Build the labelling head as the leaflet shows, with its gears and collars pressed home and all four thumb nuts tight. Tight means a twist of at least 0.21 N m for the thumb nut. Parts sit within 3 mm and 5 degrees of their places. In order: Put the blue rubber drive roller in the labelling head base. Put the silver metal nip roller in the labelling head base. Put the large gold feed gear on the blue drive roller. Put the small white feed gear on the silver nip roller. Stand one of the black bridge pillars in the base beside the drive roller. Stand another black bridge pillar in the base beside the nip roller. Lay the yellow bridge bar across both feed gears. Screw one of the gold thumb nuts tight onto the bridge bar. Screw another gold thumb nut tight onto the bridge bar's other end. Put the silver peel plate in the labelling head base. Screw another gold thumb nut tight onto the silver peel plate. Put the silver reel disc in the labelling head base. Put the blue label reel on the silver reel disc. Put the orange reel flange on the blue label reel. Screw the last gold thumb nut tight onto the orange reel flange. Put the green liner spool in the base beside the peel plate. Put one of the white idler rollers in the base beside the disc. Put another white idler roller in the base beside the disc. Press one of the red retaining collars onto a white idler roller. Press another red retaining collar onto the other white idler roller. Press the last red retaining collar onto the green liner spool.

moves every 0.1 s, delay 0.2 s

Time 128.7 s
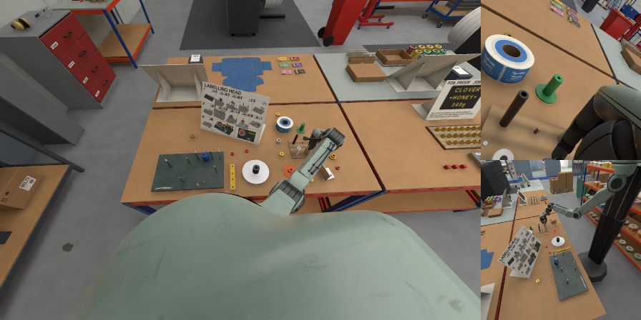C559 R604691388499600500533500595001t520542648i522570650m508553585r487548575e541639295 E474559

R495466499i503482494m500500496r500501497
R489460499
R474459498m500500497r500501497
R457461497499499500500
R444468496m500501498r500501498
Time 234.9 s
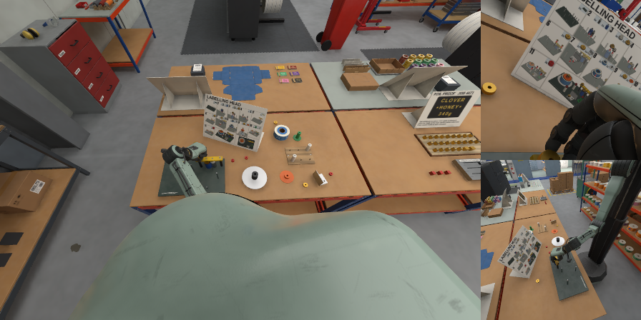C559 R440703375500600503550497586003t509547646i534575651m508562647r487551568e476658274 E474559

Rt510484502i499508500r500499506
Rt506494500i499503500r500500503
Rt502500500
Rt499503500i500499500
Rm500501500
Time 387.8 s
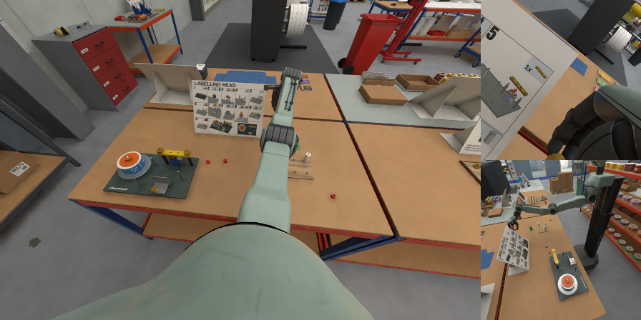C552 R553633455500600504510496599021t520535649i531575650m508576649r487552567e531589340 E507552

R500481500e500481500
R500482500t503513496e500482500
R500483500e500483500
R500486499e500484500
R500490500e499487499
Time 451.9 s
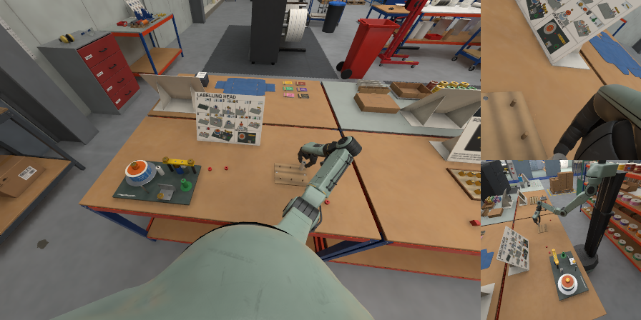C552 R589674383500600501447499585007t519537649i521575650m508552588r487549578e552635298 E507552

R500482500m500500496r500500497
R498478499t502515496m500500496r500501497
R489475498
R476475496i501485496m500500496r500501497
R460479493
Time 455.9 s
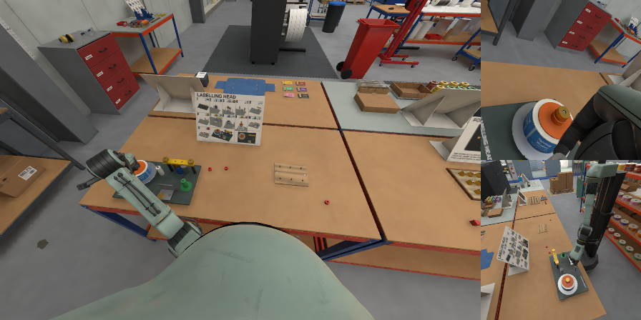C552 R383650346500600501447500585008t519538648i521575650m509554576r487552567e456647281 E507552

hold
R501500501
hold
hold
R500503500
R500506500
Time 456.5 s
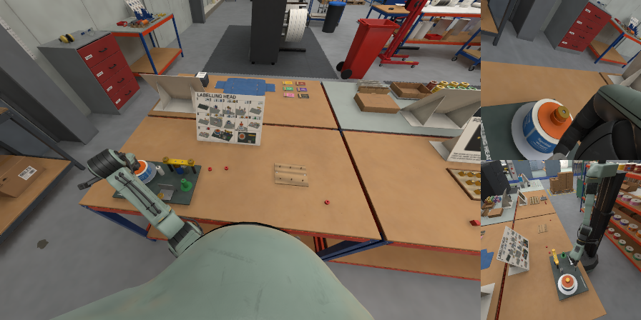C552 R384651346500600501447499585008t519538648i521575650m509554576r487552567e456647281 E507552

R500507500
R500507500
R501506500
R501504500
hold
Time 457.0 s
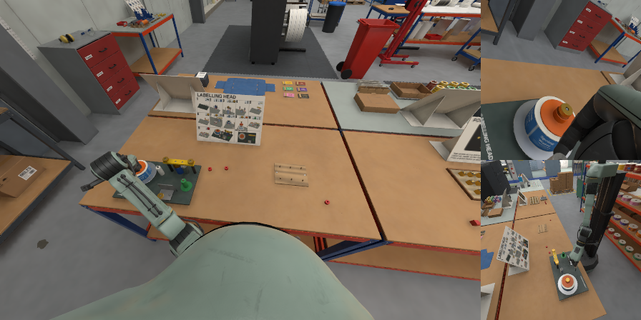C552 R383654346500600500447500585008t519538648i521575650m509554576r487552567e457648281 E507552

R500500500
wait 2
R500504500
R500510500
R500519499501500501500
R501527499
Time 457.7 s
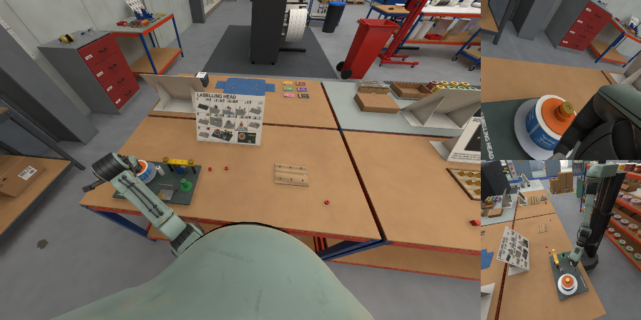C552 R384655346500600501447499585008t519538648i521575650m509554576r487552567e458649280 E507552

R501529499502500501500
R501526500
R501519500
R501512500
R500506500
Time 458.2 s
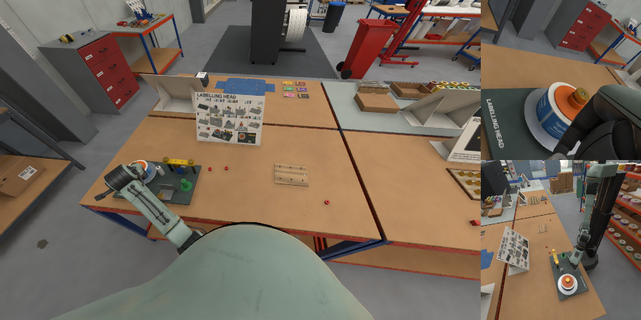C552 R384669346499600503447497585008t520537649i521575650m509554576r487552567e464653275 E507552

R500503500
hold
hold
Rt502511497i501489496
Rt501504499i501496499
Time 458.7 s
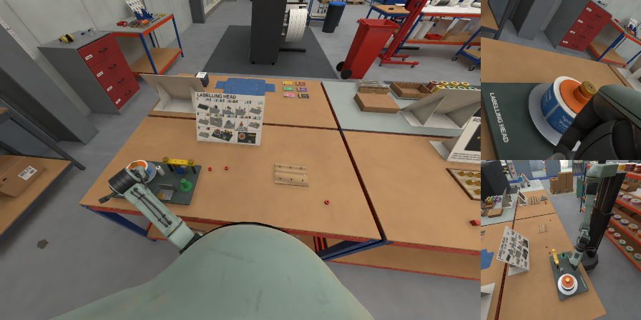C552 R384672346498600503447497585008t520538649i521575650m509554576r487552567e465654274 E507552

R501499500t500499500i500501500
R500497500
R500493500t500499500
R500488500t500499500i500501500
R500486500t500497500i500503500
R500487500t500494500i499506500m500498503r500499503
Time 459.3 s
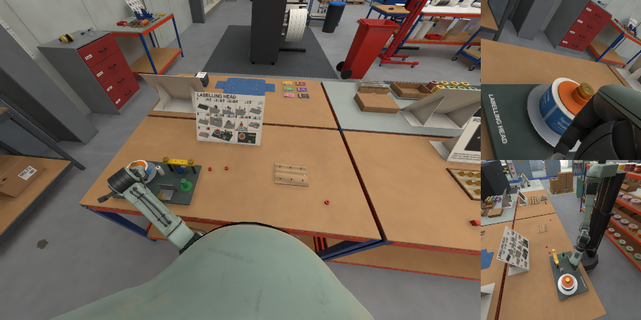C552 R384670346498600503447497585011t520535649i521577650m509554576r487552567e465654274 E507552

R500492500t500496500m500499504r500499506
Ri500502500m499500507r500499507
Rm499500507r500499507
Ri500499500m500497506r500499506
R500499500m500498505r500498504
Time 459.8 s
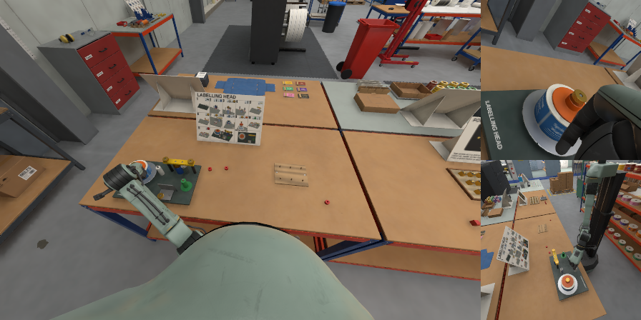C552 R384666346499600503447497585018t520531649i520582651m508553582r487550574e463653276 E507552

R501493501m500500504r500499503
R503484502m500501502
R510473506m500501502
R520466511
R535468518
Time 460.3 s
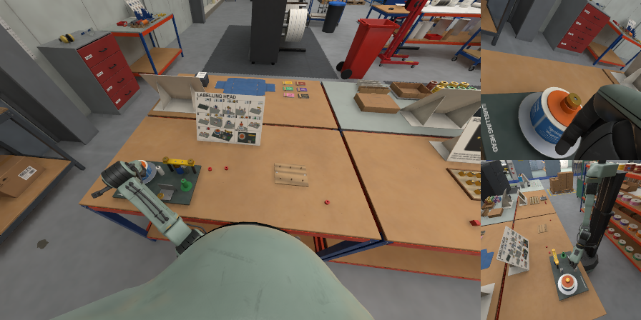C552 R385661347499600503447497585017t520531649i520582651m508552588r487549580e462652277 E507552

R547473524
R553482528499500499500
R556490530
R557495531499500499500
R557499530
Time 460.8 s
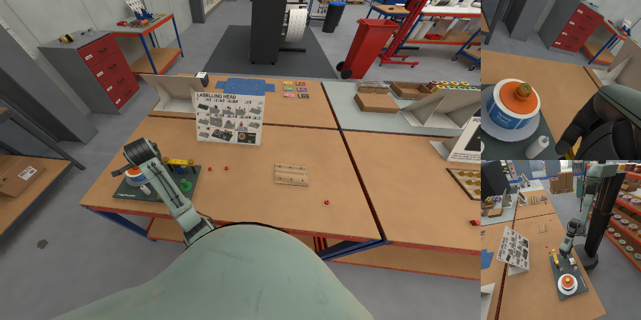C552 R408647359498600503447497585017t520531649i520582651m508552589r487549580e467650286 E507552

R557504530499500499500
R556510530
R552520528
R548529525
R540540520
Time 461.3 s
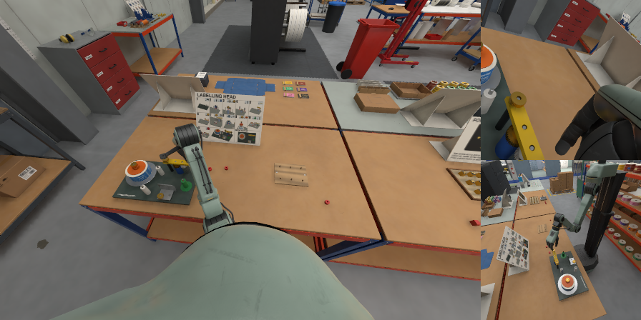C552 R439649375499600501447499585017t520531649i520582651m508552589r487549580e482651293 E507552

R530547516
R519550510500500499500
R511547505
R505534502
R500520500
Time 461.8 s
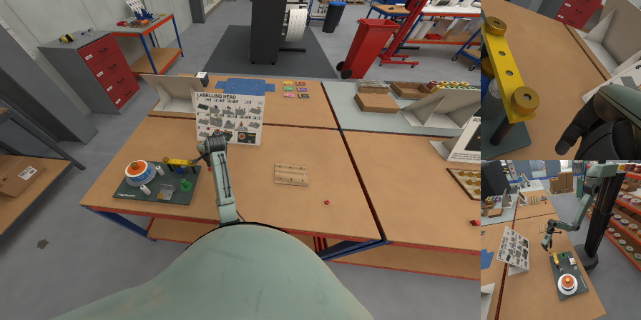C552 R457673384500600500447500585017t520531649i520582651m508552589r487549580e493656288 E507552

R499509500
R499504500
hold
hold
hold
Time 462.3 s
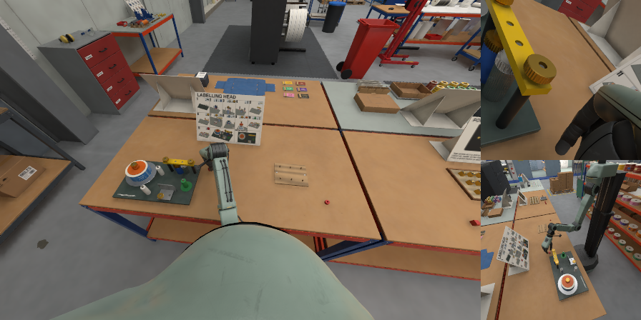C552 R458681385500600501447500585017t520531649i520582651m508552589r487549580e494658284 E507552

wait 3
R499500499
hold
R500500500
hold
hold
R500504500
R501508499
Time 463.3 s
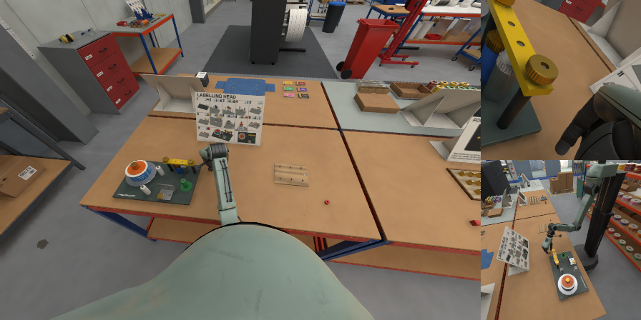C552 R457681384500600501447499585017t520531649i520582651m508552589r487549580e494658284 E507552

R501510499
R500510500t500502500i500496500
R500507500t500505500i501493500
Ri501493500
R500501500t500505500i501493500
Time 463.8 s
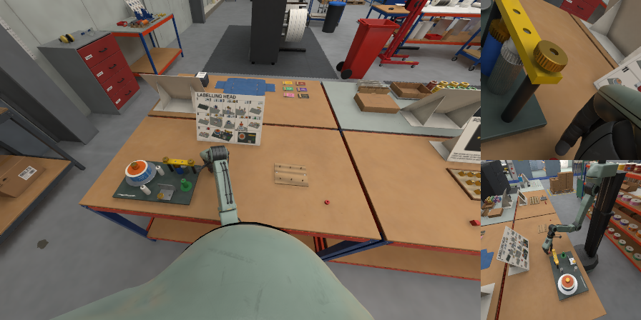C552 R458686384500600500447500585015t520532649i520580651m508552589r487549580e495658282 E507552

Rt500504500i501493500
Rt499500500i500497499
Rt500504499i501494498m500500499r500500499
Rt501510497i501490496m500500497r500500496
R500501500t502514496i502488496m500500496
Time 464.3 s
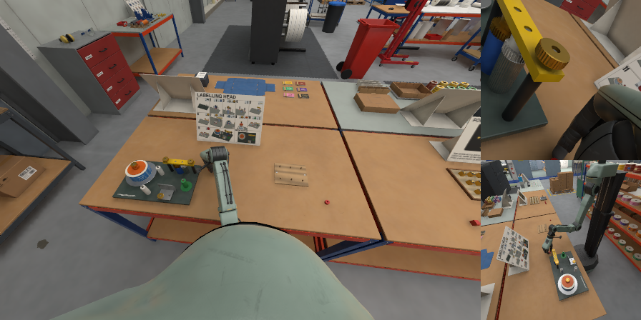C552 R458686384500600501447499585008t519535649i521573651m508552589r487549580e495658282 E507552

Rt501513496m500500496r500500496
Rt501513496i502487496m500500496r500500497
R500499500t501513497m500500496r500500497
R500497500m500500496r500500497
R500493500m500500496r500501497
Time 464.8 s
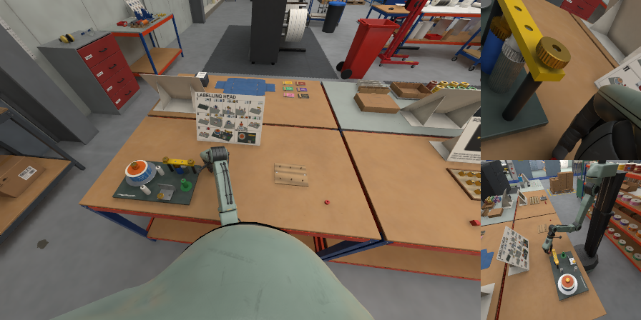C552 R458686384500600501447499585006t520537648i521572650m508552584r487549574e495658282 E507552

R500491500
R500485500m500500496r500501497
R499477500
R495465499
R490452499m500502498r500501498
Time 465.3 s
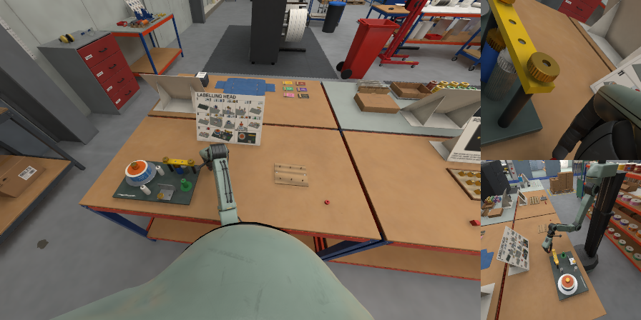C552 R458681384500600501447499585006t519536649i521572650m508553578r487550570e494658283 E507552

R481446497
R469447496
R456457494499500500500
R445469492
R438481491
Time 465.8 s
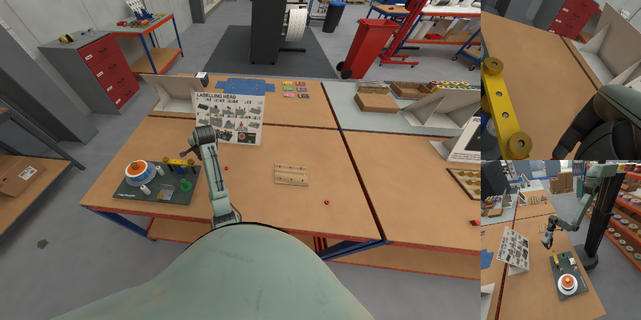C552 R446654383500600501447499585007t519537649i521572650m508555575r487551567e488652294 E507552

R435492491
R434501491
R435508490
R442515491
R454524493
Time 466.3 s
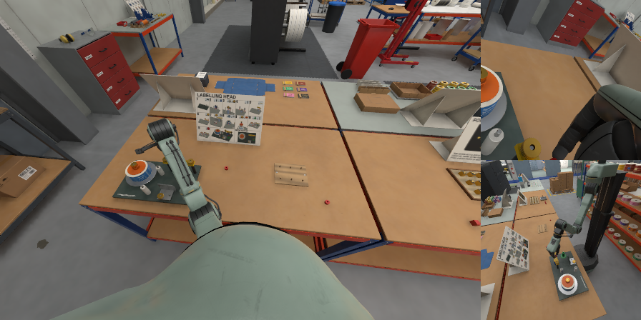C552 R411648378500600500447500585007t519537649i521572650m508555575r487551567e470644298 E507552

R470526496
R487522498
R497515500
R501507500
R501502500
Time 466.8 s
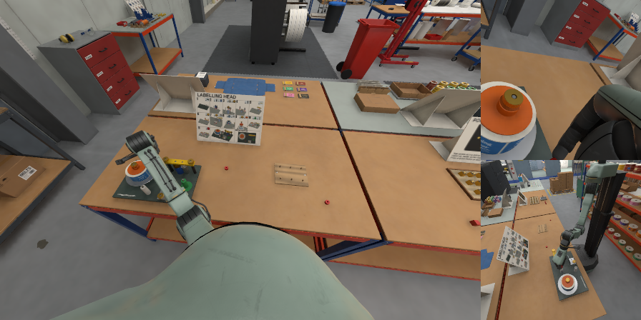C552 R393660375501600500447500585007t519537649i521572650m508555575r487551567e461643294 E507552

hold
hold
hold
hold
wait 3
R500503501
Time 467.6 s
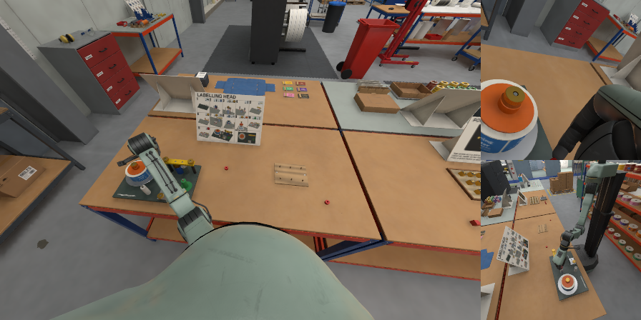C552 R393661375500600500447500585007t519537649i521572650m508555575r487551567e462644294 E507552

R500506501t503513496i502488496r499501500
R500507500
R500506500
R500505500
R500504500
hold
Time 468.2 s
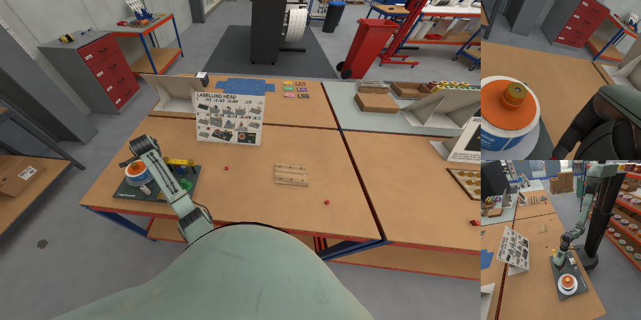C552 R393664376500600500447500585007t521537648i521572650m508555575r486552567e463644293 E507552

hold
hold
Rt501512497
R500500500
R500502500
R500504500
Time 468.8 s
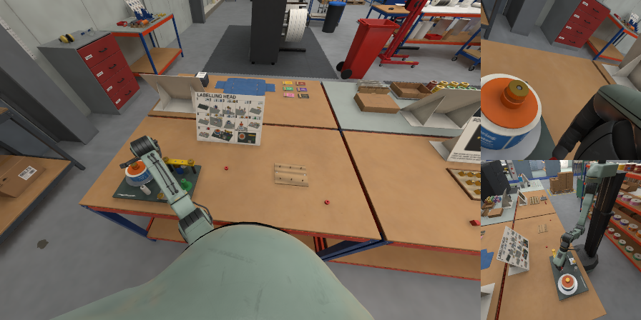C552 R393665376500600500447500585007t521537648i521572650m508555575r486552567e463645293 E507552

R500505500
R500505500
R500504500
R500504500
hold
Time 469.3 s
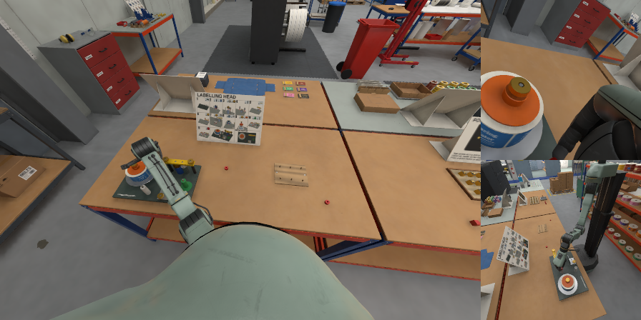C552 R393667376500600501447499585008t521536648i521572650m508555575r486552567e463645292 E507552

hold
R500502500t500510498i501491498
Rt500503499i500497499
R500501500t500499500i500500499
R500500500i500501500
R500494500t500499500
R500488500i500501500
R500490500t501497500i500502500
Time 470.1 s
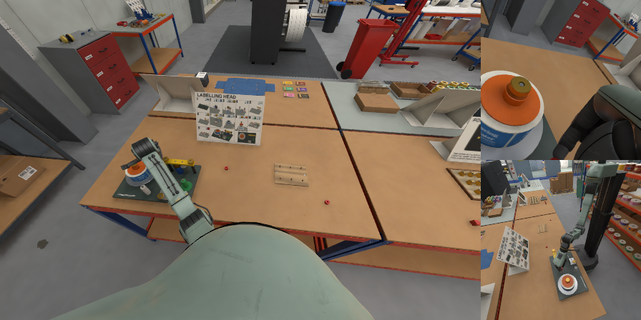C552 R393667376500600500447500585010t520535649i521573650m508555575r486552567e463645292 E507552

Rt500495500i499507500m500499505r500498504
Rt499497500i499507500m500500506r501497507
Rm500498509r501497508
R500499500m500500504r500499507
R501492500m500498505r500500505
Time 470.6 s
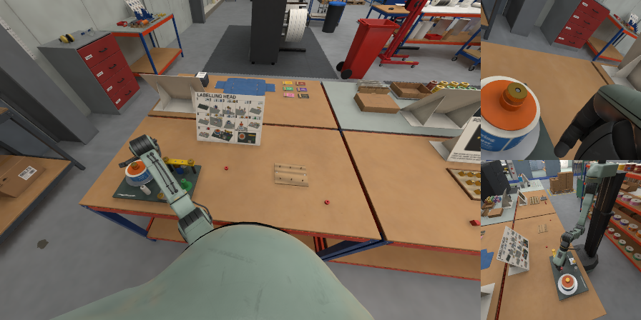C552 R393663376500600500447499585017t520531649i521579650m508554579r486550571e462644293 E507552

R503485500m500499504
R511475502m500499504r500500502
R521469503m499500503
R536472505m499501502
R550481506
